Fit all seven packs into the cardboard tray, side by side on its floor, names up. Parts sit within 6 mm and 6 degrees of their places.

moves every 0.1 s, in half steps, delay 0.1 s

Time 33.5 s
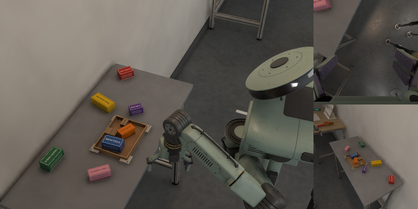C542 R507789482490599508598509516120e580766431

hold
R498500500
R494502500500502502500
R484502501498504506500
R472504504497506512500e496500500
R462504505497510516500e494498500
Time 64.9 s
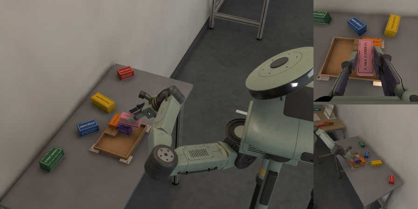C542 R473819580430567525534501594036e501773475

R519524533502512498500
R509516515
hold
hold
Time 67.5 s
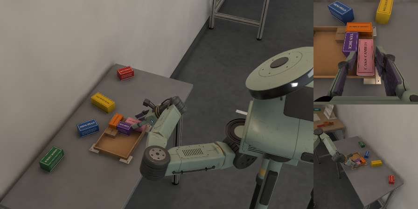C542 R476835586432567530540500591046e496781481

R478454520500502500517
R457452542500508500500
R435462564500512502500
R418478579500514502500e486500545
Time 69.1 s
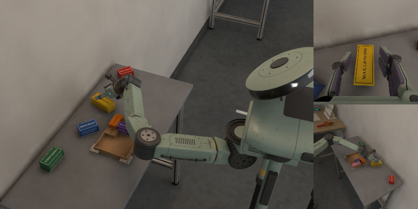C542 R433828627440565547562500579063e488788510

R500508498502504502500
R500516496502506502500e499506488
R500524496
R500526500500502500500
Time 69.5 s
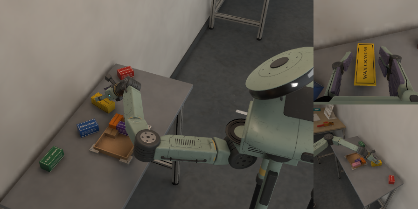C542 R433831626440564549564500577063e488789508

R500528500
R500522500
R502512500
hold
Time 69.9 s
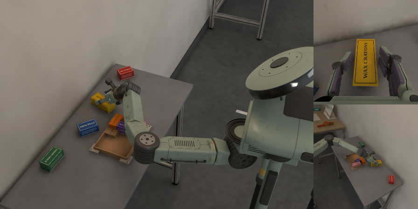C542 R433836626441564549564500577063e488791508

R500502500
R500502500500500500486
R500500500
hold
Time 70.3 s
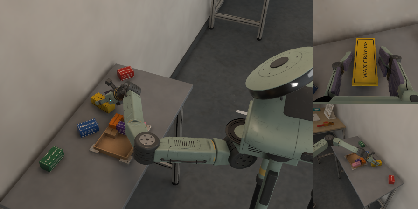C542 R433836626441564549564500577061e488792508

hold
hold
hold
R500498500500500500490
R500484500500500500490
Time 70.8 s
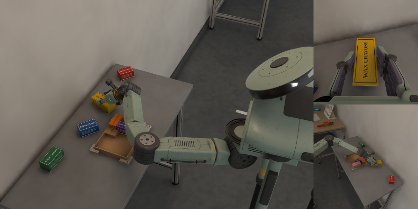C542 R433836626441564549564500577050e488792508

R500468500500500500490
R500462500
R500466500
R500480500
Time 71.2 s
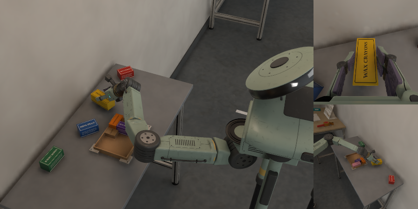C542 R433831626441564549564500577049e488789508

hold
hold
hold
R507474489500508500500
R516452475500518500500
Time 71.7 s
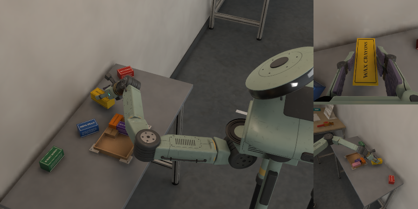C542 R433828626441564549564500577049e488788508

R530450445500532500500
R544462420500548498500
R554478401500560498500
R561490393500566500500
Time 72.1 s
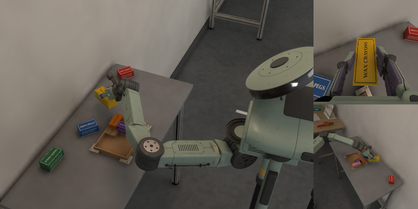C542 R439819616454564561580500560049e491785491

R561496393500566500500
R563498390500568498500
R565500392502570498500
R563502392502570498500
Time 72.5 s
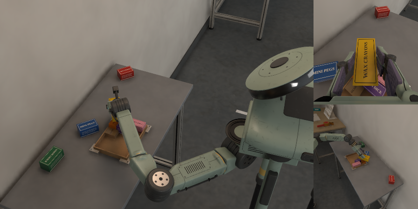C542 R453818592487564575599501516049e500798467

R556508403500562498500
R548514420500550498500
R535520441500538500500
R525526460498526500500
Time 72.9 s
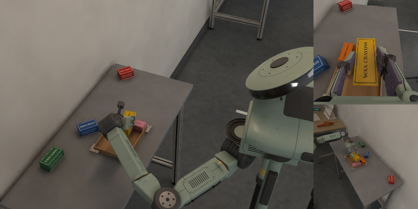C542 R464819573519564575597500476049e506811460

R512520479498514498500
hold
hold
hold
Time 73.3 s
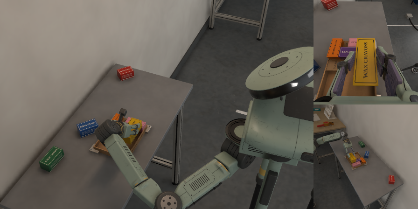C542 R469823566531564571592500460049e507814459

R504504498500500502500
R506508498
R504512500
R500516500
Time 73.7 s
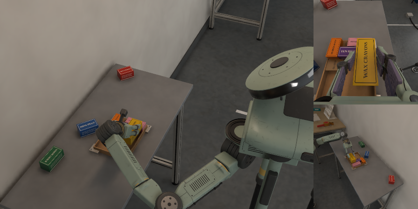C542 R469824566530564571592501460049e507815458

R498522500
R498526500
R500526502
R500524500
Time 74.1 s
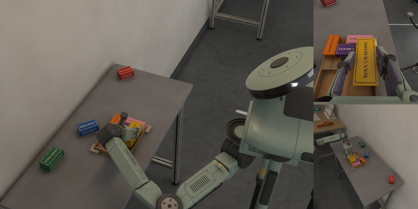C542 R469829566530564571592501460049e508817458

R500522500
R500522502
R500518502
R500512500
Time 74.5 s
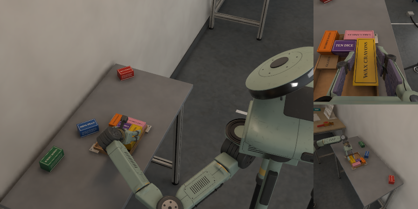C542 R469834566530564571592501460049e508820458

hold
hold
R500502500498500500515
R500502500498500500510
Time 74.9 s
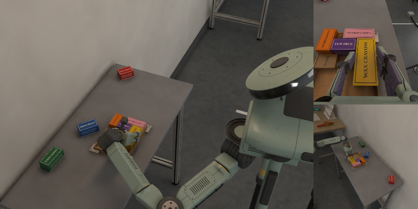C542 R469835566530564571592501460049e509821458

R500500500
hold
R500494502
R498472506500498500500
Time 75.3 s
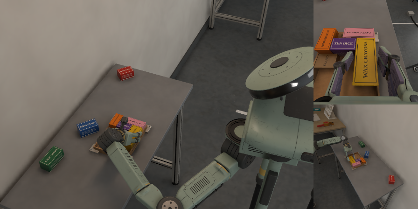C542 R469835566530564570592500460059e509821458

R497450516500496500530
R496446546502490500500
R493452581502484500500
R491472605500478500500
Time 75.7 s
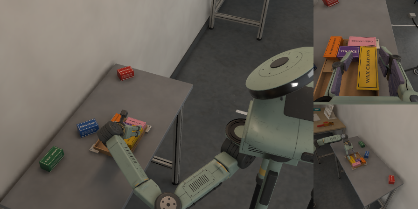C542 R469827571528564572593500464066e506816461

R487492615502474500500
R488500623502472500500
R488500625502472500500
R488500625502472500500
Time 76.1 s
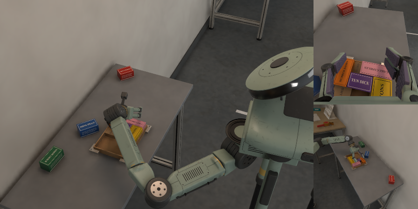C542 R466823596515564576598500481089e497809473

R488502621504472502500
R488502621504472502500
R486500622502472502500
R488500625502472502500
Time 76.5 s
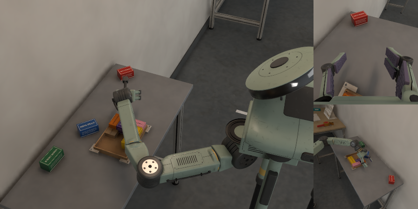C542 R463823623500563578600500501089e490801490

R488500621502472502500
R486500624502472502500
R486500622502472502500
R488502623502472502500
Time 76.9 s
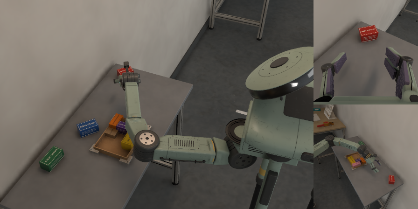C542 R460823650484562577598500520089e487791514

R488504623502472502500
R487510611502474502500
R490516593502478502500
R492524569502482502500
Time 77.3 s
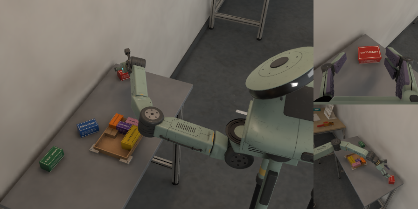C542 R458824673472562573593499536089e492789542

R493530543502488502500
R496522520
R496512504500498502500
R498502500
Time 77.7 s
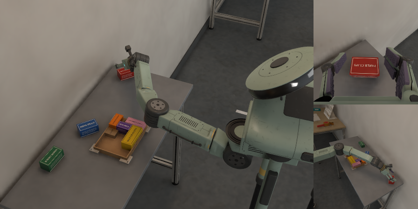C542 R456829686463561571589499546089e497791555

hold
R500502500
R500510498500502500500
R498516496500506502500
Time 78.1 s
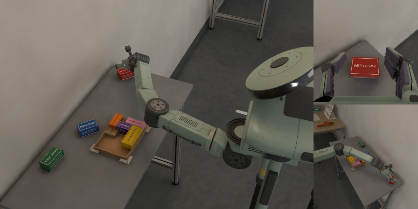C542 R456829687463561570588500547089e497791555

R498522498
R500526500
R500526500
R500524500
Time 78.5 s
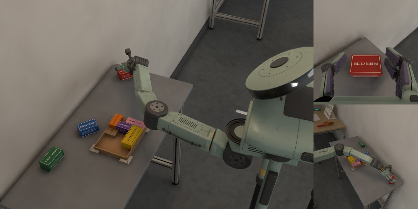C542 R456833686464560571590501544089e497794554

R500516498
hold
hold
R500498500500500500486
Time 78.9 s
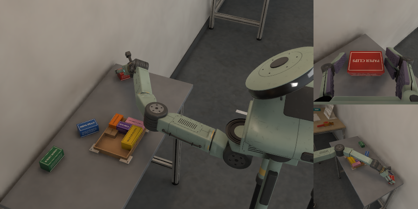C542 R456837686464560571590501544089e496796554

hold
hold
hold
hold
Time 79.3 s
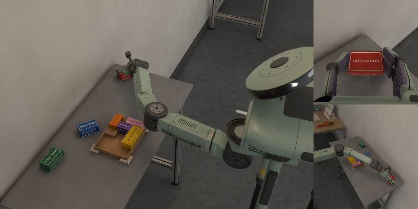C542 R456837686464560571590501544077e496796554

hold
R500498500500500500490
R500484500
R500468500
R500462500
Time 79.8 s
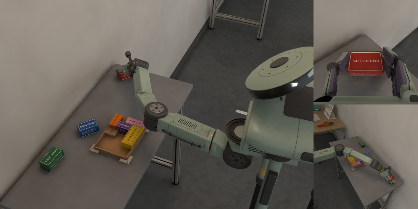C542 R456836686464560571590501544076e496795554

R500468500
R500482502
hold
R500500500
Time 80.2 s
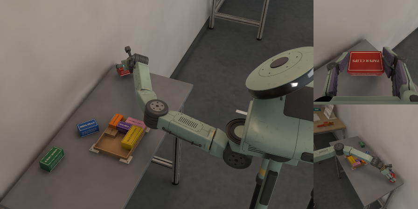C542 R456829686464560571590501544076e497792554

hold
R500494498
R499472488500498500500
R500450474500496500500
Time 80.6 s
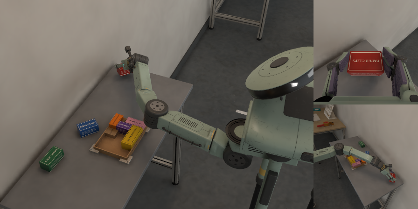C542 R456828686464560571590501544076e497792554

R499448444500492498500
R497456416500486498500
R493472390500482500500
R496486378500480500500
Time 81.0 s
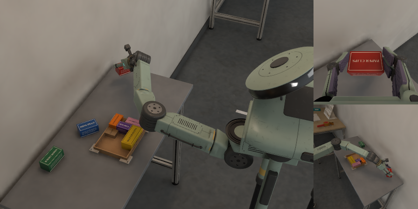C542 R455818671458560568586500552076e493784543

R496496376500480498500
R494500376498480498500
R494502374498478500500
R496500374498478500500
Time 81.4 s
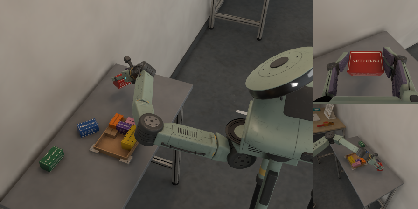C542 R455817648450560563578500562076e490778519

R496502374498480498500e514478401
R494502372500478498500e520478400
R494500374500478500500e524486404
R496500374498480500500e530488405
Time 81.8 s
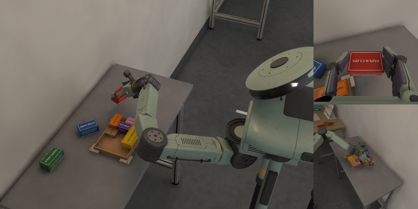C542 R454817616439560553566500575076e493774496

R496502372498478498500e536490405
R494500372500478498500e545490406
R494502374500478500500e549494408
R496504376500478500500e553496411
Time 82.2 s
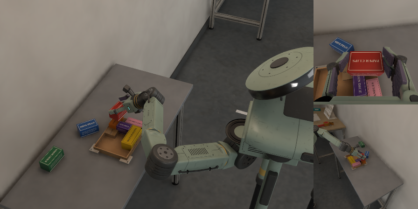C542 R454817589432560543553500585076e501772476

R497510392498482500500e548502426
R495516412498486500500e541508442
R495524438500490500500e529512460
R499528458500492498500
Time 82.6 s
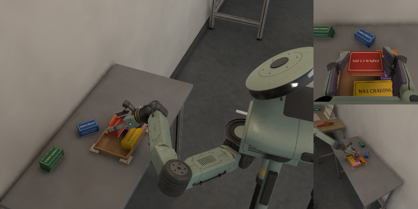C542 R453820567427560534543501590076e512772459

R500520478
R499508492500498500500
hold
hold
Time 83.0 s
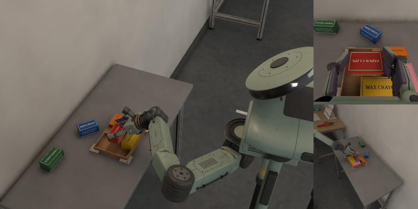C542 R453823563427560532540500592076e514775455

R500504502
R498510502
R498514502
R500516500
R502522500
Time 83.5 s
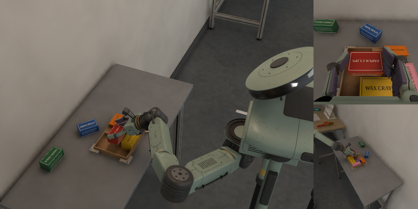C542 R453825563427560532540500592076e513776455

R502526500
R502526500
R502524500
R500524500
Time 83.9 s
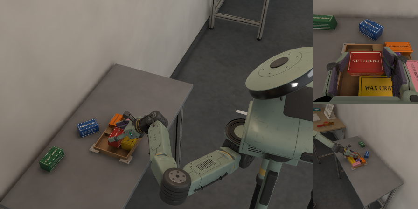C542 R453830563427560532540500592076e512780455

R500522500
R500516500e496506504
R500510500e498498504
R500506500e500498500
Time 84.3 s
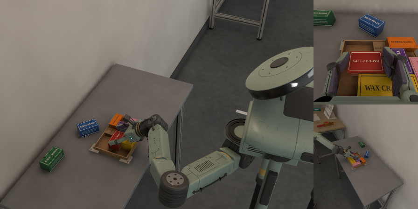C542 R453835563427560532540500592076e511783456

hold
hold
R500500500500500500514
R500500500500500500509
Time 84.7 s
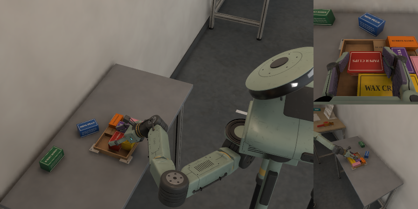C542 R453836563427560532540500592076e511782456

hold
hold
R500496500
R500482500
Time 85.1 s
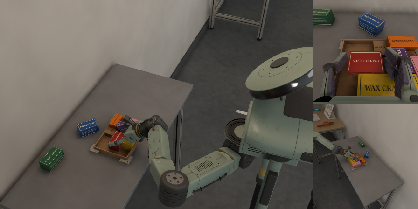C542 R453836563427560532540500592085e511782456

R500468498502500498500
R502480496513500493500
R502498494529500488500
R501510492537500483500
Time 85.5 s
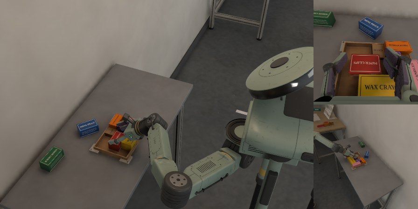C542 R453831563429560536540492591085e513782454

R501512492537500483500e534562455
R504510500527500488500e522544474
R507506509514500495500
R507504517506500498500
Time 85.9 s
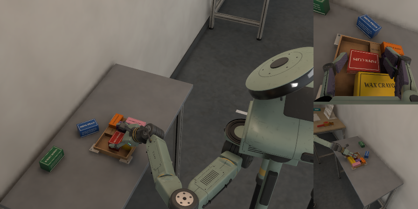C542 R454833562435557550538468587085e519794445

R510502521
R510500521
R510500521
R505500512
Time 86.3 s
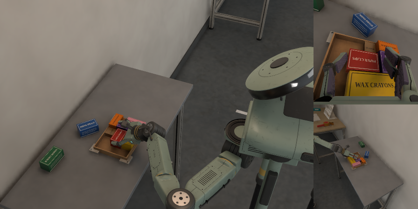C542 R456834567435557550537466586085e517796447

R502500504
hold
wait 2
R500488498
R496472496
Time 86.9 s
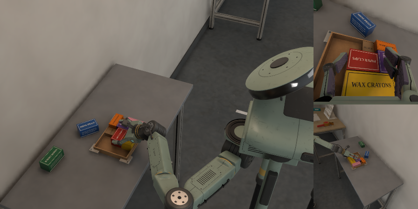C542 R456834568435557550537466586085e515797448

R485458493e508458497
R471452488496502502530e508450501
R444462478492502503500e506458502
R419478468490502503500e502468506
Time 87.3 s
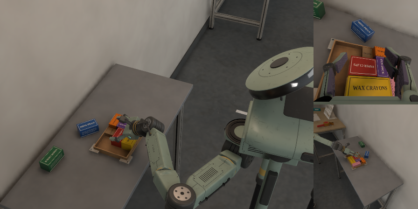C542 R453826566435557550538467587086e517789448

R405492464488502505500e497474510
R396498460487502507500e491478515
R394500460486502505500
R392502459486502505500
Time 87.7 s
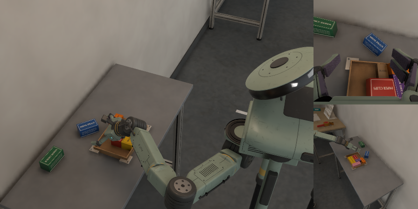C542 R436823559434559546540475588111e516783450

R392504459485502507500
R392506457485502507500
R394506458486502505500
R396508460486502505500
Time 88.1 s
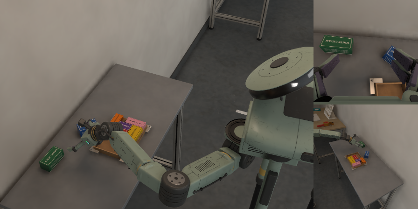C542 R413823550433561541543486589115e511782456

R409512465489502507500
R423520470490500505500
R446526478492500505500
R465530487494500502500
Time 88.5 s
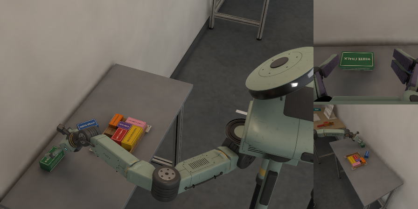C542 R390826541431563536545497589115e504786464

R481522493
hold
hold
hold
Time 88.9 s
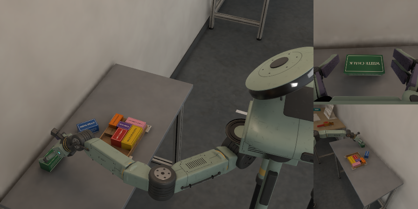C542 R385830539431563535545500589115e502789466

R498508498500500502500
R494516498
R496524498
R498526500
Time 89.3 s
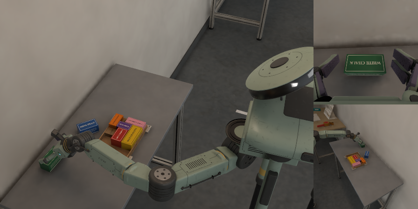C542 R385831539430563535545500589115e502790466

R500526500
R500522500
R500514500
hold
